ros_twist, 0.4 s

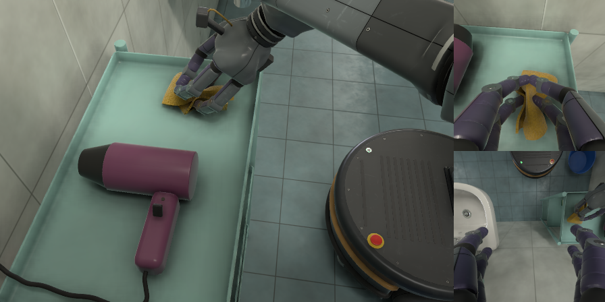R 680 -90 1123, 0 0 -100, 0 100 0, 151, tips 22 -87 176, 22 87 176, -22 87 176, -22 -87 176. L 678 198 838, 64 3 -77, 5 -100 1, 0, tips 22 7 176, 22 -7 177, -22 -15 177, -22 13 177. Camera 538 698 1356, 9 -58 -81, -99 -15 -1

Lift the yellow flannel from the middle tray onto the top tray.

right_twist: {linear: {x: 0.000, y: 0.000, z: 0.000}, angular: {x: 0.00, y: 0.00, z: 0.00}}
right_gripper: {position: 0.151}
right_thumb: {thumb_x: 0.000, thumb_y: 0.000, thumb_z: 0.000}
right_index: {index_x: 0.000, index_y: 0.000, index_z: 0.000}
right_middle: {middle_x: 0.000, middle_y: 0.000, middle_z: 0.000}
right_ring: {ring_x: 0.000, ring_y: 0.000, ring_z: 0.000}
left_twist: {linear: {x: 0.000, y: 0.000, z: 0.000}, angular: {x: 0.00, y: 0.00, z: 0.00}}
left_gripper: {position: 0.000}
left_thumb: {thumb_x: 0.000, thumb_y: 0.000, thumb_z: 0.000}
left_index: {index_x: 0.000, index_y: 0.000, index_z: 0.000}
left_middle: {middle_x: 0.000, middle_y: 0.000, middle_z: 0.000}
left_ring: {ring_x: 0.000, ring_y: 0.000, ring_z: 0.000}
